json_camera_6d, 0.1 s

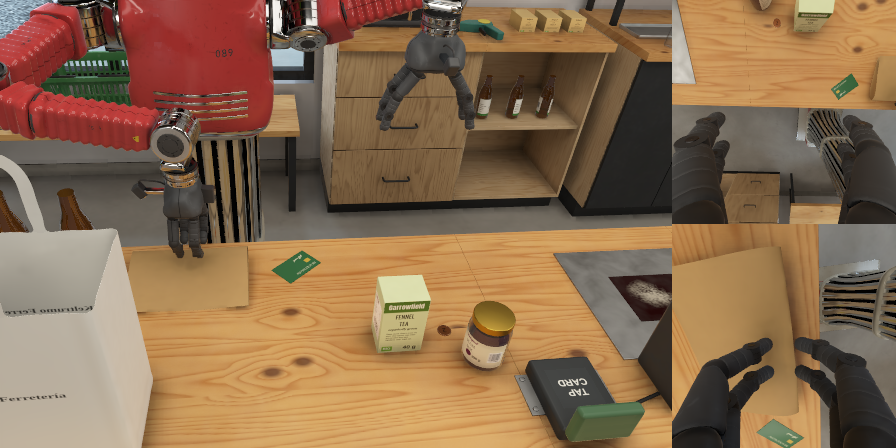R -278 39 1066, -5 80 60, -3 -61 79, 24, tips 19 -20 147, 18 20 147, -18 20 147, -18 -20 147. L 154 -183 954, -5 79 60, -99 3 -13, 126, tips 18 74 147, 18 -74 147, -18 -74 147, -18 74 147. Camera 730, 5 -80 -60
{"right": {"position": [-0.278, 0.039, 1.066], "rotation": [-0.998, -0.018, -0.053, -0.032, -0.606, 0.795], "gripper": 0.024, "thumb": [0.019, -0.020, 0.147], "index": [0.018, 0.020, 0.147], "middle": [-0.018, 0.020, 0.147], "ring": [-0.018, -0.020, 0.147]}, "left": {"position": [0.154, -0.183, 0.954], "rotation": [0.122, 0.606, -0.786, -0.991, 0.034, -0.127], "gripper": 0.126, "thumb": [0.018, 0.074, 0.147], "index": [0.018, -0.074, 0.147], "middle": [-0.018, -0.074, 0.147], "ring": [-0.018, 0.074, 0.147]}}

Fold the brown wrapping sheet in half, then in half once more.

{"right": {"position": [-0.278, 0.034, 1.044], "rotation": [-0.969, -0.182, 0.166, 0.243, -0.578, 0.779], "gripper": 0.025, "thumb": [0.019, -0.020, 0.146], "index": [0.018, 0.021, 0.146], "middle": [-0.018, 0.021, 0.147], "ring": [-0.018, -0.020, 0.147]}, "left": {"position": [0.154, -0.183, 0.954], "rotation": [0.122, 0.605, -0.787, -0.991, 0.034, -0.127], "gripper": 0.126, "thumb": [0.018, 0.074, 0.147], "index": [0.018, -0.074, 0.147], "middle": [-0.018, -0.074, 0.147], "ring": [-0.018, 0.074, 0.147]}}
